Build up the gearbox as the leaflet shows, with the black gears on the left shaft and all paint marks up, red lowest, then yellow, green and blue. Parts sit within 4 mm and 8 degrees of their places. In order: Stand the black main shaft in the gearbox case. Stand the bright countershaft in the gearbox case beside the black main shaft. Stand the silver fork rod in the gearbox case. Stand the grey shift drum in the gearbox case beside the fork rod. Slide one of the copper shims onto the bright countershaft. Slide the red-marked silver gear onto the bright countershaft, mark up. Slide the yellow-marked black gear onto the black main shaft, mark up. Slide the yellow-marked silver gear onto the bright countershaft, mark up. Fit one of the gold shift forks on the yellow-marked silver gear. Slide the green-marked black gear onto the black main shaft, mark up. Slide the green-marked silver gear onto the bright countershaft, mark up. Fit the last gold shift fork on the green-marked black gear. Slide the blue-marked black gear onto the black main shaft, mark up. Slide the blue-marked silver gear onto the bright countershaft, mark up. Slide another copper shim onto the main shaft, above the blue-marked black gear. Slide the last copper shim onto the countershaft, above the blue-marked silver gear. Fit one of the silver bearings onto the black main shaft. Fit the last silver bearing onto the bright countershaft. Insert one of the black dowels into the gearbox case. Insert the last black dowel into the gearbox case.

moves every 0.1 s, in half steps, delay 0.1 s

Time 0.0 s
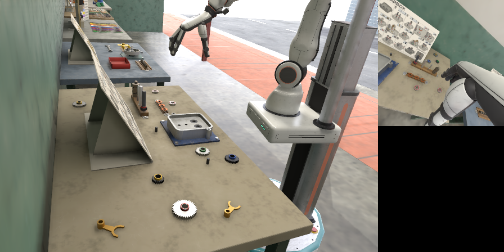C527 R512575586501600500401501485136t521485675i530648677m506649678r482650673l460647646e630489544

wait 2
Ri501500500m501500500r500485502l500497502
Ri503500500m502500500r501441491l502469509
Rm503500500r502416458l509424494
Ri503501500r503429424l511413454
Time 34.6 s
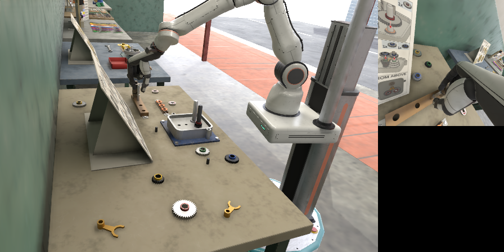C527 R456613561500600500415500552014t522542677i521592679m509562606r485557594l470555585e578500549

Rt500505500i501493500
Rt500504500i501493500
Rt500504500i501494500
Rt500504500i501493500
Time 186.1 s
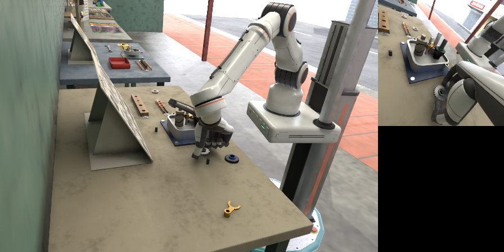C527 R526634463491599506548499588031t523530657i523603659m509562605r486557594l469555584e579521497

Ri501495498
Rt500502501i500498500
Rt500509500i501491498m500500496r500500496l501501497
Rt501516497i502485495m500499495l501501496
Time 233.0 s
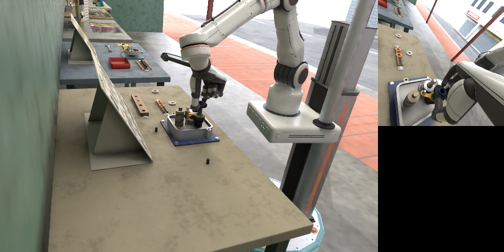C527 R524605498504600507547491588025t524535655i524598657m509564589r485560580l469559572e584503520

R501526504
R501522502
R501518502
R501514504
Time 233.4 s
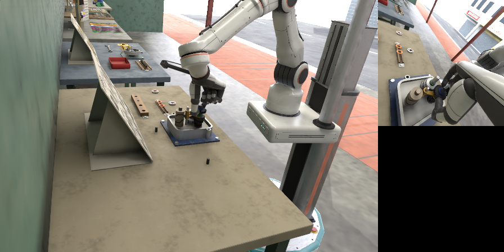C527 R524611498505600507547491588025t524535655i524598657m509564589r485560580l469559572e583504519

hold
hold
R503498501
hold
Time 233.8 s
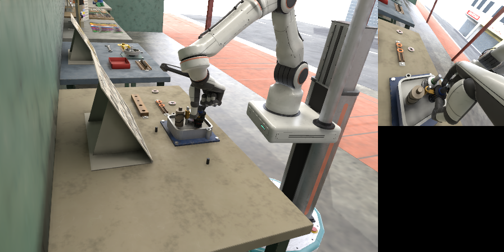C527 R524613498504600507547491588024t524535655i524598657m509564589r485560580l469559572e582505518

hold
hold
Rt500509497i501490497
Rt500501500i500499500
R501500504t500499500i500501500
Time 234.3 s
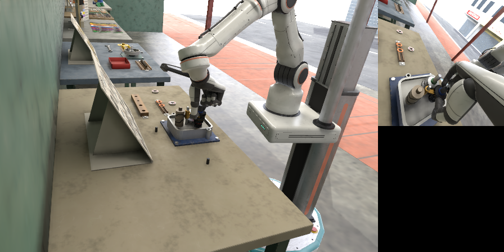C527 R524613498504600507547491588025t524535655i524598657m509564589r485560580l469559572e582505518

Rt500498500i500502500
Rt500497500i500503500
Rt499497502i499503502
Rt500495506i498505506m500499506r500499502l501498503
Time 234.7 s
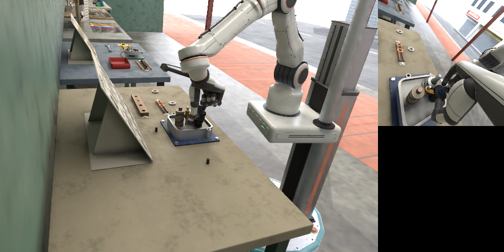C527 R524613498504600507547491588028t524533655i524601657m509564589r485560580l469559572e582505518

Rt497497505i498503505m500497510r500498509l501496505
Ri499501502m500497511l500499506
Rm500500509r500499505l500499504
R501488502m500501507r500500503l501500502
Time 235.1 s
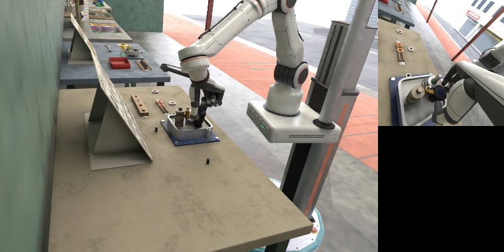C527 R524613498504600507547491588032t521529660i522605662m509561599r486558588l469556578e582505518

R501474502t501500500r500500503l501500502
R494456506500494500500r500500503l501500502
R480444515500482500500r500500503l500500502
R467446520498472501500l500500502
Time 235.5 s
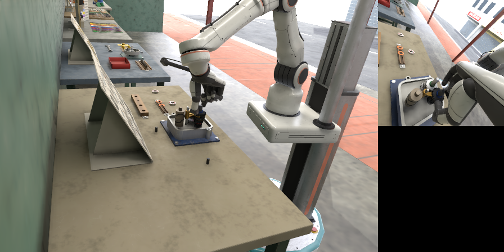C527 R523607499504600507543492590032t522529660i522604662m509562605r486558591l469556581e584503519

R460460524501468502500m500500501r500499502l500500502
R456478527501464502500l501500502
R453488529501462502500l501500502
R453492529501462502500
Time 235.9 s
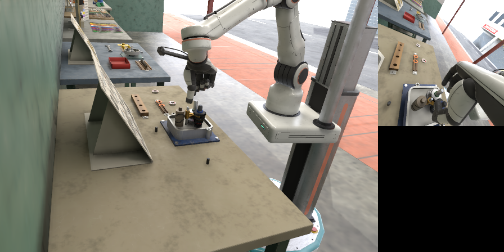C527 R515600503502600507523493597032t522529660i522604662m509562606r486557593l469556583e587500523

R455492528501462502500l500499501
R455494528499462503500
R453494529499464504500
R453492529499462504500l501500500
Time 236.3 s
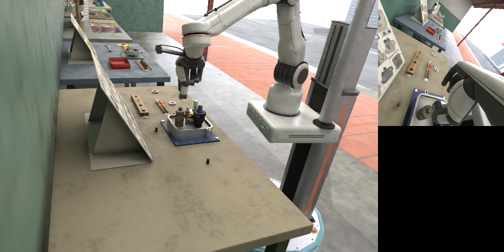C527 R503598510500600507491493599033t522529660i522604662m509562606r486557594l469555584e589498527

R454492526499462503500
R453492529499462503500
R453494529499462503500
R453492529499462504500
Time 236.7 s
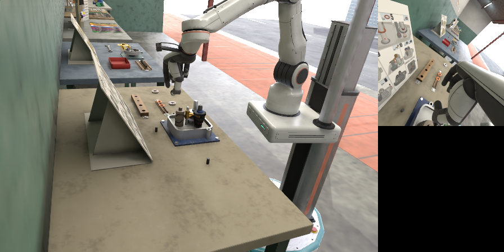C527 R492597515498600505464494593033t522529660i522604662m509562606r486557594l470555584e592496531

R455492528499462504500
R455492528499462503500
R453492530499462503500
R455492528497464503500
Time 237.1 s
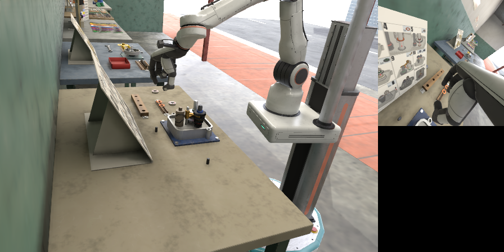C527 R482596521497600504439495579033t522529660i522604662m509562606r486557594l470555584e594494536

R453492529497462503500
R453492529499462503500
R453492529499462503500
R453492529497462503500
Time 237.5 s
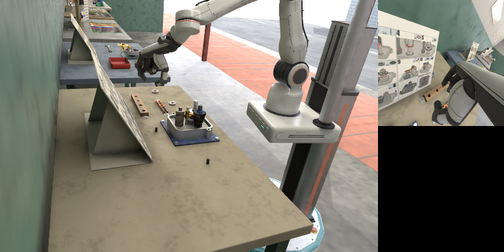C527 R471595526497600502419496558033t522529660i522604662m509562606r486557594l470555584e594494540

R453494529497464503500
R453494529499464503500
R453494529499464503500
R453490529497464503500
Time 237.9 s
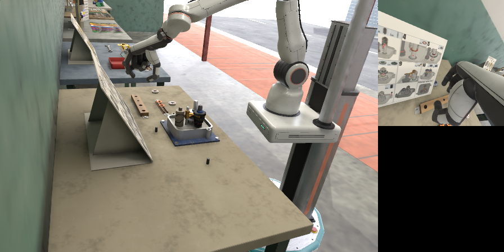C527 R461594532497600500406497534033t522529660i522604662m509562606r486557594l470555584e591494543

R453492530497464503500
R455492530497464503500
R455494530498466501500
R455492528499466503500
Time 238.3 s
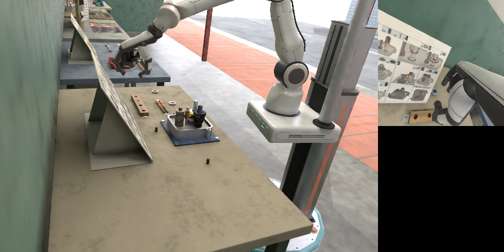C527 R451593538498600498400498507033t522529660i522604662m509562606r486557594l470555584e585497547

R454494526497466503500
R454496526496464501500
R452512527498464501500
R454532526498466501500
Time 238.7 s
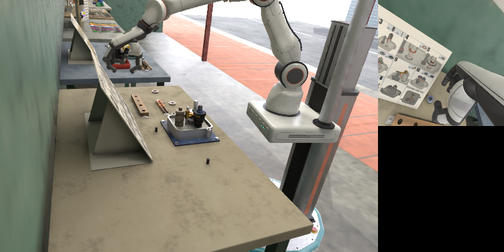C527 R441592543499600498402498480033t522529660i522604662m509562606r486557594l470555584e574502551

R460566524496468501500
R468592519496474501500
R477608514498484501500
R485606507498492501500
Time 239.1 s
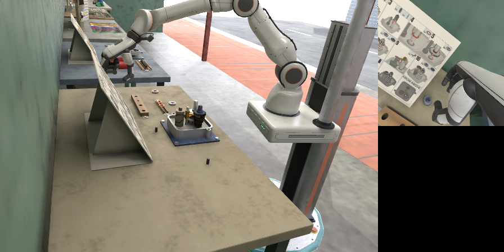C527 R432607548500600497409499459033t522529660i522604662m509562606r486557594l470555584e561514556

R494594502499496503500
R498578501499498503500
R501558502
R503540501
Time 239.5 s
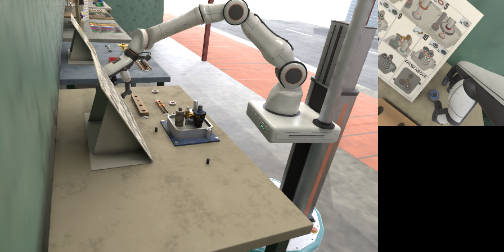C527 R431626548500600497410499456033t522529660i522604662m509562606r486557594l470555584e553522558

R502516499
R502504499
hold
hold
hold
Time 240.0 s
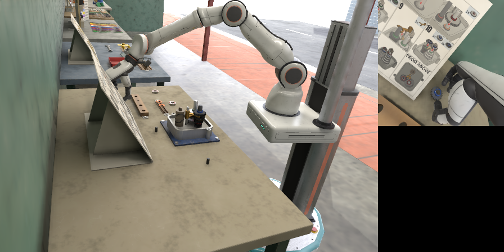C527 R431630548500600496410498456033t522529660i522604662m509562606r486557594l470555584e552524558

hold
R504498499
hold
hold
R502498499
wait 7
R501512496t501502497i500499500
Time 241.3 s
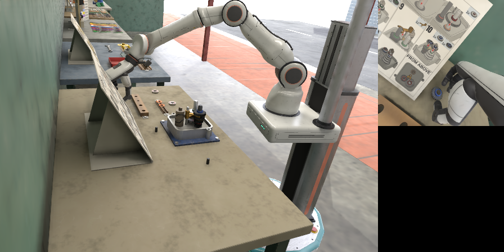C527 R431630548500600496410498456033t522529660i522604662m509562606r486557594l470555584e552524558

R500526494498498501500t501504499i501495499m500500498r500500499l500500499
R502528493t501501497i501498496m499500500r500501500l500500501
R502516499t500502500i500497499m500500499r500500499l500500499
R502510499t501507499i501494498m500500496r500501496l500501497
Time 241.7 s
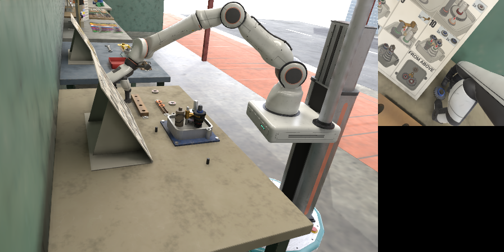C527 R431634547500600496411498455028t522532657i523601659m509562605r486557593l470555584e550526558

Rt501512498i502489497r500500496l501501496
Rt501510498m500500495r500500496l501501496
R502506499t501509496i501492495m500500496r500500496l501501497
Rm500500496r500500496l501501497
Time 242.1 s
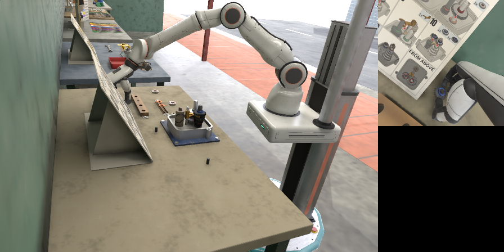C527 R431635547500600496411498455022t523536656i524597658m509562600r486557589l470557580e550526558

Rt502514494i502488494m500500496r500501496l500501497
Rt502518493i503485493m500500496r500501496l500501497
Rm500500496r500501496l500501497
Rt502519494i503483494m500500496r500501496l500501497
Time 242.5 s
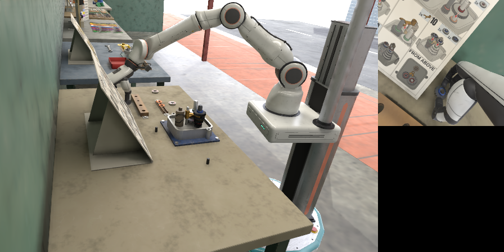C527 R431635547500600496411498455022t523536655i524596656m509562595r486558584l469558576e550526558

Rm500501496l500501497
Rr499502498
Rt502519493m500502498r499502498
R502500499
hold
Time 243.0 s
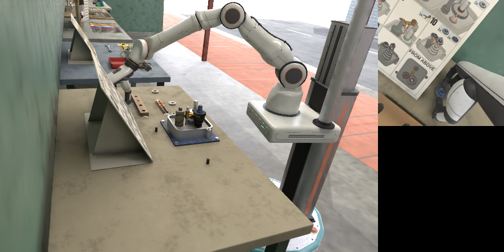C527 R431635547500600495411498455022t523536655i524596656m509564589r486560580l469559573e550526558

hold
R502498499
R502496499
R502492499
R503488501
R503482501
R503476501
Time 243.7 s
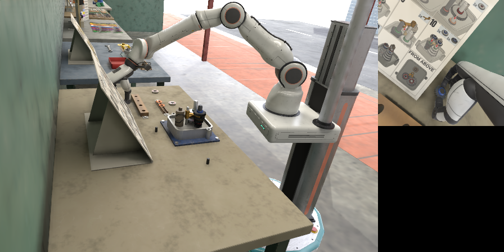C527 R431634547500600495411498455022t524537655i524597657m509564589r486560580l469559572e550526558

R502474499
R502478499
R502484499
hold
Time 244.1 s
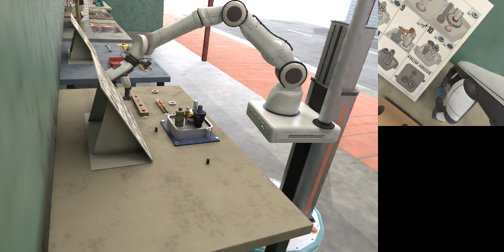C527 R431630547500600495411498455022t524537655i524597657m509564589r486560580l469559572e552524558

hold
hold
R512480504500502500500
R529460511500504500500
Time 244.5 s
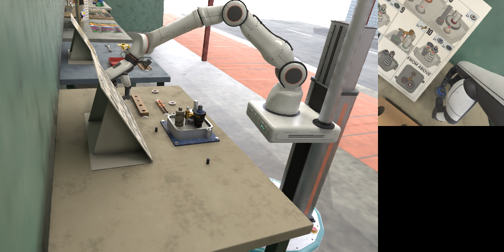C527 R431629547500600495411498455022t524537655i524597657m509564589r486560580l469559572e552523558

R556452523501510502500
R582460530501514502500
R599466526500518500500
R605468511500518500500
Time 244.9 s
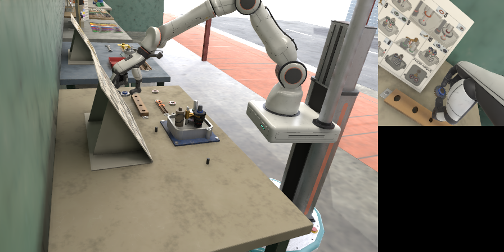C527 R444620552497600496407496463022t524537655i524597657m509564589r486560580l469559572e563511558

R608468493502518499500
R609466478502520499500
R604468463502520499500
R594470454502518499500
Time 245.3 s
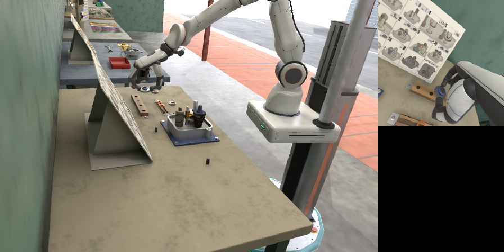C527 R464614551495600496403494476022t524537655i524597657m509564589r486560580l469559572e585497555

R579476452501514497500
R564480457501510497500
R552484461501508497500
R548484461501508497500
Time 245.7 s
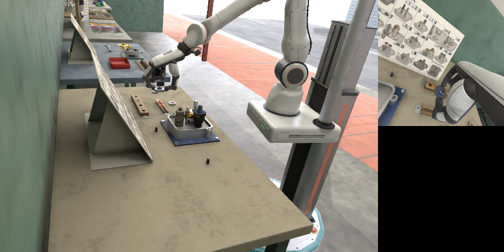C527 R483608540493600498401493489022t524537655i524597657m509564589r486560580l469559572e604490550

R546484461499508498500
R544484462499508498500
R543484464500508500500
R545482459502510499500
